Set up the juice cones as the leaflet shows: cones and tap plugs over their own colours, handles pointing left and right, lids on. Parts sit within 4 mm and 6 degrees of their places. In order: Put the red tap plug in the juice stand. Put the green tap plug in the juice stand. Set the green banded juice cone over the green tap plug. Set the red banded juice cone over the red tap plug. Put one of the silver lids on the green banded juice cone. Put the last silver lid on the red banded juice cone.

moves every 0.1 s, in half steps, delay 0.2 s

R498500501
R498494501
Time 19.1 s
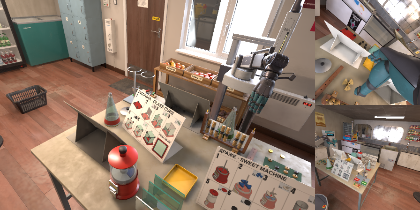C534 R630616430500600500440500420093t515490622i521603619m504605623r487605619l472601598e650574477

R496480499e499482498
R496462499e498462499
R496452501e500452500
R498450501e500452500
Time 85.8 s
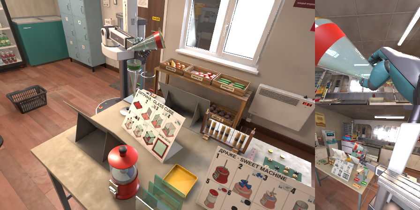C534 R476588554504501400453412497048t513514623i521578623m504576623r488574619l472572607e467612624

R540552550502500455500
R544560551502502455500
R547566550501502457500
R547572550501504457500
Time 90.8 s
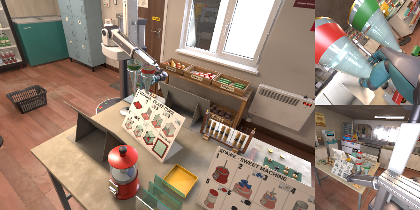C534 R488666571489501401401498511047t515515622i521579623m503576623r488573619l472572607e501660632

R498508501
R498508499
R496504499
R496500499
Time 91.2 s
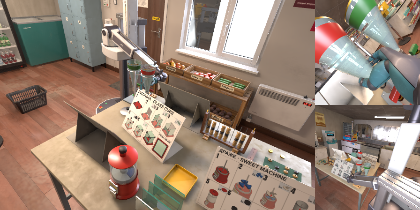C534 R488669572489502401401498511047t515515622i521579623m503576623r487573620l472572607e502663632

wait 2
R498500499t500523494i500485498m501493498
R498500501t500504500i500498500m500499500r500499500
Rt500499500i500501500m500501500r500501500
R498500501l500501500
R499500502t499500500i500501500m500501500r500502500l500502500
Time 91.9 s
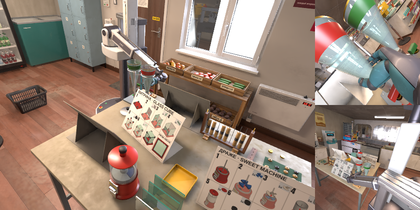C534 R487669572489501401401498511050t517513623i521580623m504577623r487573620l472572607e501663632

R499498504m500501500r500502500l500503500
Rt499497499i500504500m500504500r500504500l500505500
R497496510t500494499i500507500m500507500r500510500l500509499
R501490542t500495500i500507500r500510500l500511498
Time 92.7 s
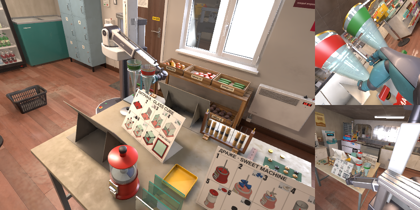C534 R490664586489503401401495510063t515509622i521589623m503585623r487585620l472586605e502658645

R506368585521498528500i500497500
R492360570524496533500i500498500
R475356553527494538500
R454362509527490540500
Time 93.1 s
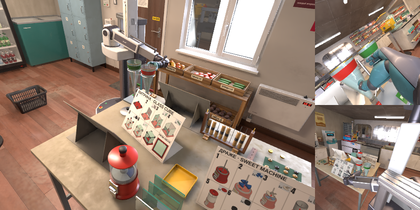C534 R492639603489517402404474506061t515509622i521585623m504585623r487586620l472587605e501635662

R439374459523486539500
R431406411517480538500
R428432381514476535500
R427456369514470535500
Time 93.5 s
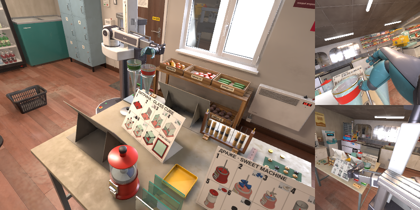C534 R481614597492531405415449490060t515510622i521585623m504585623r487586620l472587605e485613661

R431470370514464535500
R434482383512460534500
R437492396512460532500
R439504409510458532500
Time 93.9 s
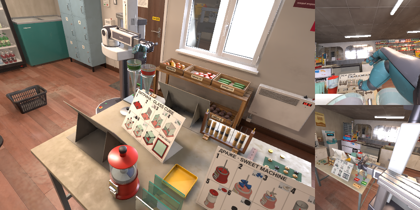C534 R469608571506541409435433465060t515510622i521585623m504585623r487586620l472587605e462608644

R442510416510456532500
R441518426509456529500
R440524436509454527500
R438536446509454527500
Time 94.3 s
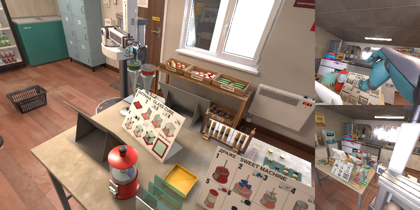C534 R458611553522551417465425444060t515510622i521585623m504585623r487586620l472587605e440607632

R437542456510456525500
R446542471509462519500
R457540482510470515500
R466540487511476513500
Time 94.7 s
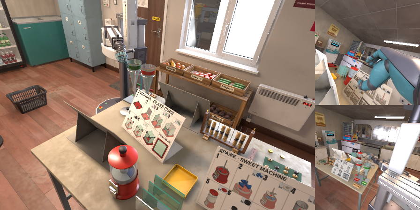C534 R447619544536562430498426433060t515510622i521585623m504585623r487586620l472587605e418609621

R468548487513476514500
R466568489516468519500
R468588489523462523500
R478600490526462526500
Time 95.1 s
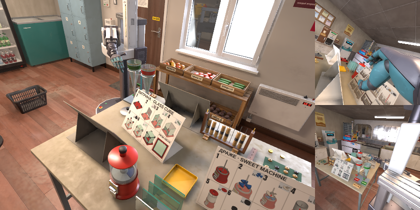C534 R442631542541572443520433429060t515510622i521585623m504585623r487586620l472587605e407612613

R489608493530464529500
R505612495529468531500
R518616494531470533500
R530618496530472535500
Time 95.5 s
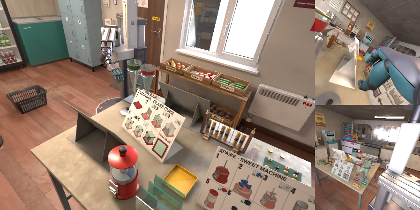C534 R440654541536588470550454427060t515510622i521585623m504585623r487586620l472587605e401620600

R536622495527474538500
R545626495525476540500
R545618495519478538500
R536596497513484528500
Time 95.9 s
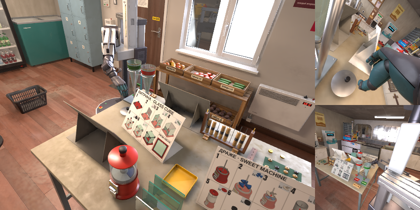C534 R447681541515599493572485432060t515510622i521585623m504585623r487586620l472587605e412631585

R521562497506490516500
R508530500502496507500
hold
hold
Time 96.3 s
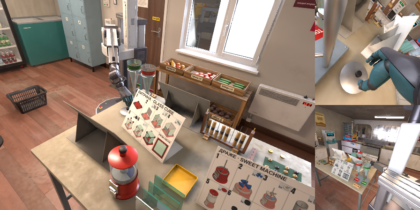C534 R452696541500600500579500438060t515510622i521585623m504585623r487586620l472587605e421640579

hold
hold
R498508499t500503500i500497500m500497500r500498500l500498501
R498520499t500506500i500494500m500494500r500495500l500495501
R498528499t500509500i500491500m500491500r500491500l500492502
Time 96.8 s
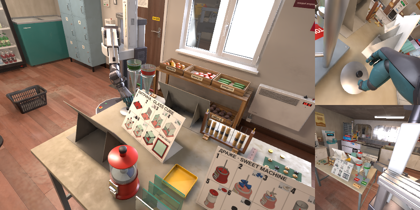C534 R452697541500600500579500438059t515510622i521584623m504584623r487585620l472586605e421640579

R498532501t500510500i500489500m500489500r500490500l500490502
R498530501t500508500i500489500m500489500r500489500l500492501
R498528501i500489500m500489500r500489500l500492501
R498522501t500504500i500489500m500489500r500489500l500491500
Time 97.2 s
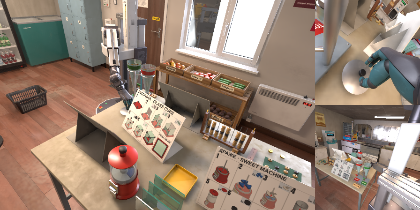C534 R452703541500600500579500438037t515520622i521572623m504572623r487574620l472576607e422646579

R498516499t500505500i500489499m500489500r500489500l500490500
R498508499t500508499i500494499m500494499r500494500l500489500
Rt500510499i500496499m500500499r500494500l500495500
Rt500506500i501500500m501500500l500495500
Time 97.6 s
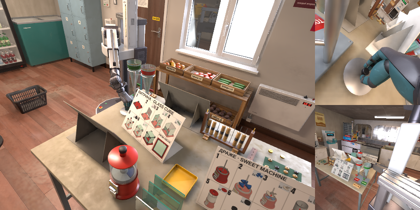C534 R452707541500600500579500438019t515526622i521560622m503560623r487561620l472564608e422649579

Rt501508498i500495499m501495499r500494500l500494499
Rt501513495i499490497m501491497r500495500
Rt501514494i499489497m500491497
Rt501516494i499489497m500490497r500497500l501498500
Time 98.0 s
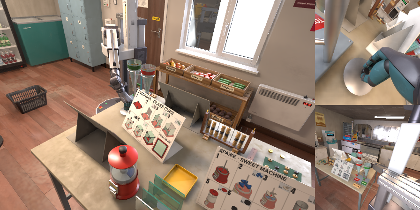C534 R452707541500600500579500438016t515529622i521560622m504560623r487555620l472557607e422649579

Rm500491497l500498500
R498494501
R496474499500498500500t502518494m501493497l500499500
R494446500500496500500
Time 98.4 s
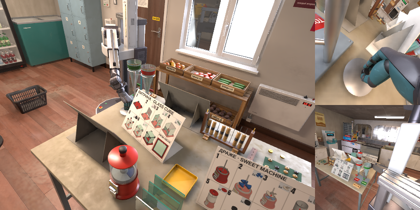C534 R452707541500600500579500438015t515528622i521558622m503558623r487553620l472554607e422649579

R487416501500492500500
R481400503500488500500t502519493
R479390503499486498500t502521493i500490497m500492497
R482390504499486498500t502524491i500488496m500491496
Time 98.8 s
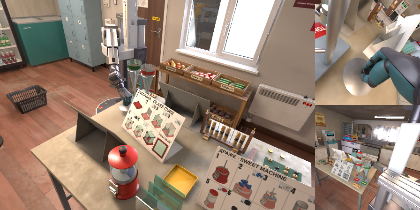C534 R450691541500600500582500443015t516528622i521558622m504559623r487553620l472554607e419636578

R489392501500490500500t502525491
R496392501t502524491m501490496
R504394501502500501500
R510394503501500502500
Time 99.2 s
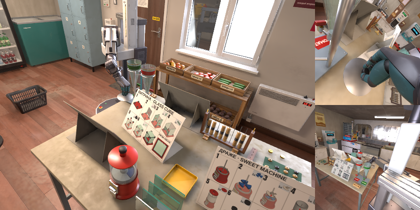C534 R448669542500600499586499449014t516530622i522558622m503559624r487553620l472554607e416616578

R511394505501500502500
R510392511i498487496m502488495
R506392516502498501500
R502392523502494499500
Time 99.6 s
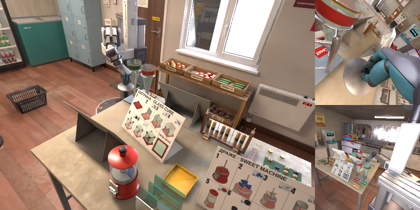C534 R451646543499600500586501448014t516530622i522558622m503559624r487553620l472554607e419597579

R501396533501490498500
R500400546499486498500
R505412559499486498500
R508424572501486498500
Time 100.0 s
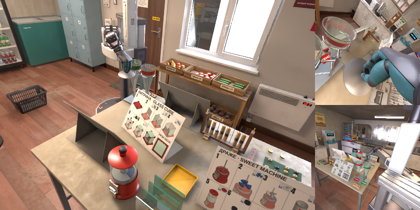C534 R452625550500600500589500454014t516529622i522557622m504559624r487553620l472554607e419579584

R512442586502490501500
R516458595502494501500
R518478602502496501500
R518492604
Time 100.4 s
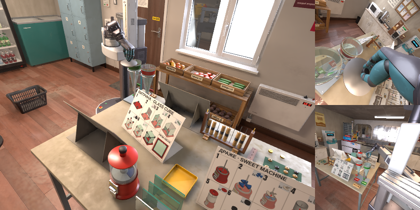C534 R455612567500600499592500460014t516529622i522557622m504559624r487553620l472554607e421568598

R515504597
R513514584
R509522560
R503522536i499488496m500487494
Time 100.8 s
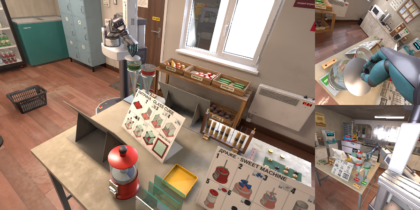C534 R459612587499600499592500461014t516529622i522557622m504559624r487553620l472554607e423569617

R500514516
hold
hold
hold
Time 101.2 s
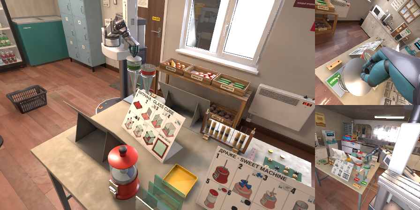C534 R459615592499600500592501461014t516529622i522557622m503559624r487553620l472554607e423572622

hold
R498500501
R497504503499502498500
R499508504497502495500
R499510504497500497500
R497510503497500497500
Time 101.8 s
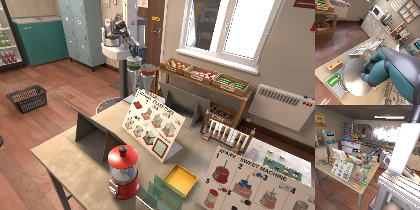C534 R460616592501600499592499460014t516529622i522557622m503559624r487553620l472554607e423574623

R497510503
R498510501
R498510501
R498510501t501522491i498489496m502487493
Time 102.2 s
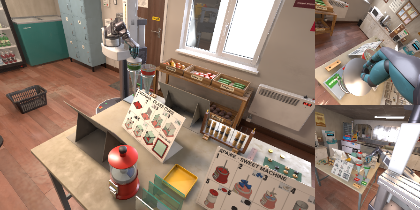C534 R460619593502600498592497461014t516529622i522557622m503559624r487553620l472554607e423576624

R496510501
R496510499
R496508501
R498504501
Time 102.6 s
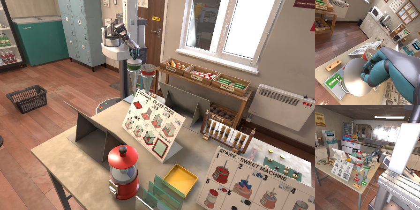C534 R460621593502600498592497460014t516529622i521557622m503558623r487553620l472554607e423578624

hold
hold
hold
R496502501t500512496i500495498m501494497
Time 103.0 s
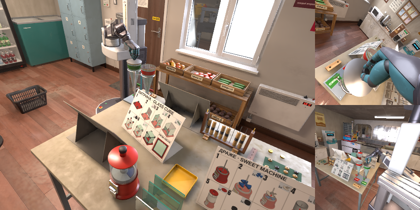C534 R460622593502600498592497460015t516528622i521558622m503559623r487553620l472554607e423578624

Rt500501500i500501500m500501500
R496500501t500499500r500501500l500501500
hold
R498498501t500499500i500501500m500500499r500502500l500502500
R498492501m500501499r500502500l500502500
R498470501t500496499i500505501m500505499r500506500l500505500
R503452503501504498500t500495500i500510501m501510500r500511500l498512501
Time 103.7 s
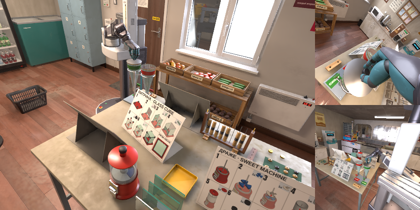C534 R460621593502600498592497461019t516526622i521559622m503561623r487554620l472556607e423578624

R525456509504516499500t500493500i500513501m501511500r500514500l501512500
R546476512511526499500t500493500i500514500m501511500r500516500l500513500
R562496506516532500500t500492500i500512499m500510500r500516499l501515498
R569506496518534501500t500490500i500511499m500511500r500514499l501512498
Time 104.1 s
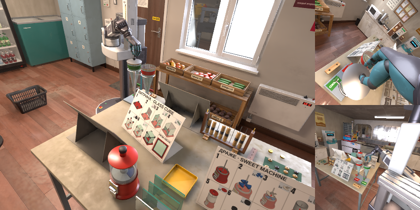C534 R465614595502600501587498451038t516519622i521572623m504572623r487569620l472569608e428572626

R578514488518532503500t499491500i500509500m500510500r500511500l500512498
R582516487513532506500t499495500m500506500r500507500l500508498
R588518497507534506500t500499500
R588518511498536506500
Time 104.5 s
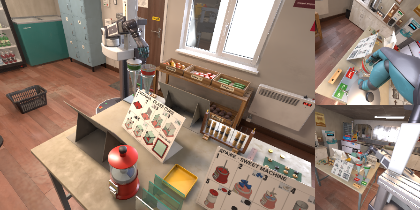C534 R482616593501599513573508432060t515509622i521584623m504584623r487584620l472584606e445572623

R587524521491536504500
R589530522487534503500
R590540518487532501500
R590548514490530499500
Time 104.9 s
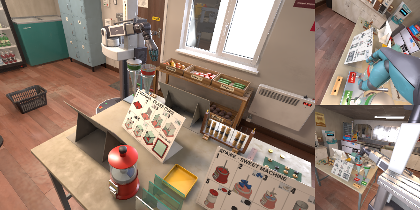C534 R501622596500600509553508415060t515510622i521585623m504585623r487586619l473586605e466576631

R582550511492526500500
R574546509492524500500
R554534508492518500500
R533522507494514500500
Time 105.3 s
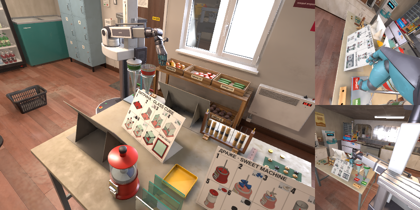C534 R520632598501600503535503406060t515510622i521585623m504585623r487586619l473586605e486585637

R515510504
hold
hold
hold
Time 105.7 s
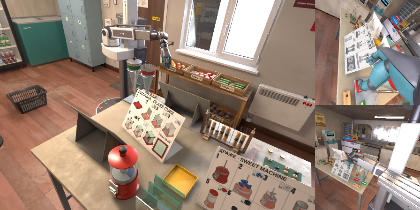C534 R525635599501600500529500404060t515510622i521585623m504585623r487586619l473586605e492588639

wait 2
B499501499
B497502498
B495504498
B493505497
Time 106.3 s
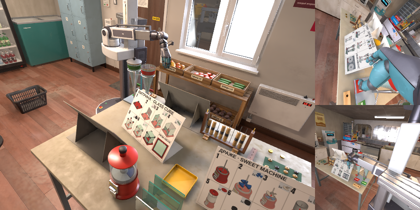C534 R525635599501600500528500404060t515510622i521585623m504585623r487586619l473586605e492588639

B492506496
B490507495
B488509494
B487510493
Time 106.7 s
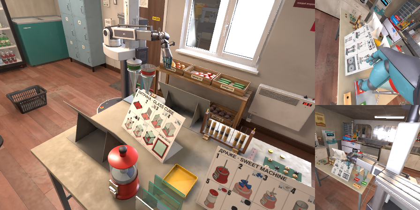C534 R528635597501600500527500404060t515510622i521585623m504585623r487586619l473586605e496588638

B486511493
B484513492
B481514491
B480515490
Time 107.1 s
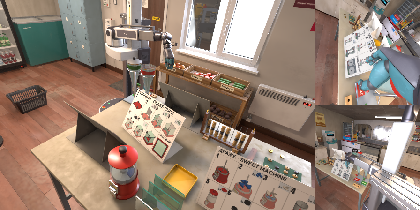C534 R533635595501600500525500403060t515510622i521585623m504585623r487586619l473586605e501588636

B479516489
B478517489
B476519488
B475520487
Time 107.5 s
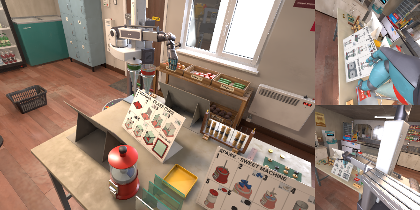C534 R540635591501600500522500403060t515510622i521585623m504585623r487586619l473586605e510588633

B473521486
B471522486
B471522485
B470523484
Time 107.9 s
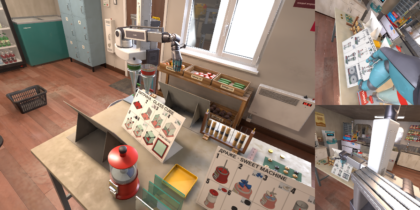C534 R549635585501600500519500402060t515510622i521585623m504585623r487586619l473586605e520588629

B468525484
B466526483
B465527483
B465528482
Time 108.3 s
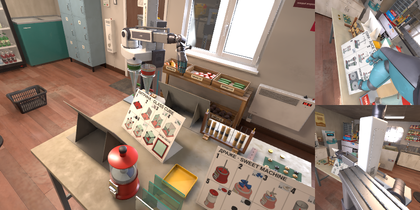C534 R559635578501600500514500401060t515510622i521585623m504585623r487586619l473586605e532588623

B464529481
B463529481
B461530481
B461530480
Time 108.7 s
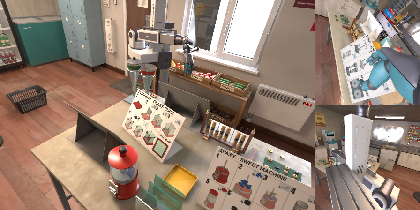C534 R569635570501600500508500400060t515510622i521585623m504585623r487586619l473586605e546588616

B460531479
B459532479
B458533479
B457534478
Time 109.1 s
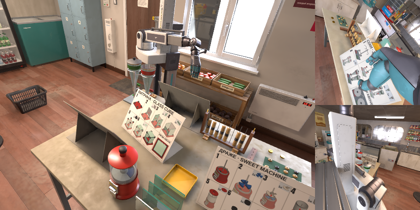C534 R581635560501600500503500400060t515510622i521585623m504585623r487586619l473586605e560588608

B457533478
B456534478
B456534478
B455535477
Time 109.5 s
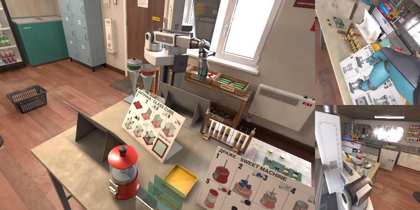C534 R593635548501600500496500400060t515510622i521585623m504585623r487586619l473586605e575588597

B455536477
B454536477
B454536477
B455536477
